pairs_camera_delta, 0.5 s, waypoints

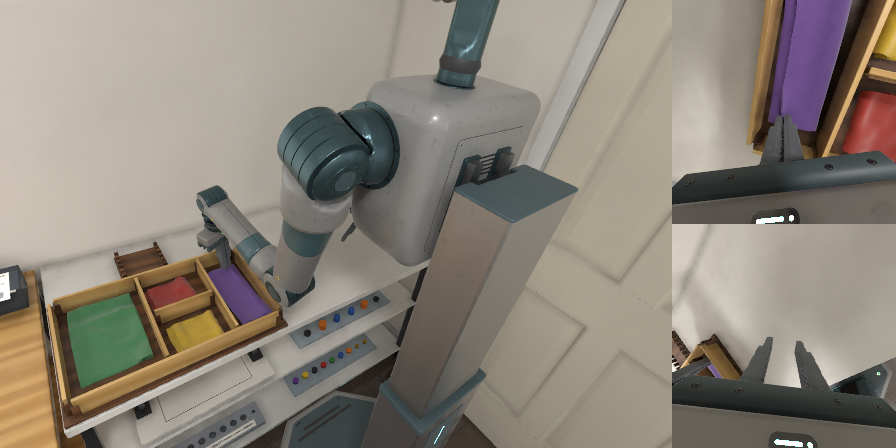R 7 32 1256, -48 68 56, 85 52 10, 40. L -357 131 1194, -5 76 65, -54 52 -66, 3. Base. Camera 855, 12 -82 -56

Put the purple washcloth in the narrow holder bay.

L: position x=+5 y=-2 z=+5 rotation rx=-0.8 ry=+0.1 rz=+1.0 grip=-3
